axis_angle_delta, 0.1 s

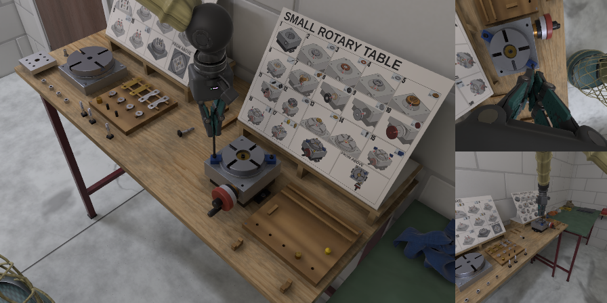R 677 -476 1042, 0 1 -100, -83 55 0, 4. Base. Camera 181 -946 1650, 53 45 -71, 65 -76 0

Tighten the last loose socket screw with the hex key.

position: 0.2 -0.1 0.0; rotation: -0.02 0.03 -1.00 9.2; gripper: 0.0
